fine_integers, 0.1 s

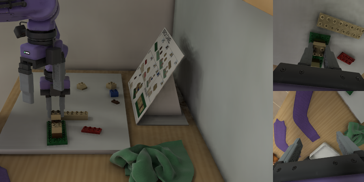R 454 -318 281, 0 0 -100, 56 83 0, 94. L 432 21 69, 0 0 -100, 99 16 0, 30. Base. Camera 617 -1268 662, 6 93 -37, 100 -5 5
45384,-31827,28131,9273,29972,7,9400,43189,2141,6853,-20394,-23886,31,3050,0,0,0

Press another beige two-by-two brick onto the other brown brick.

45391,-31813,28133,9273,29973,5,9400,43192,2137,6618,-20361,-23923,28,2049,-5,-1,0
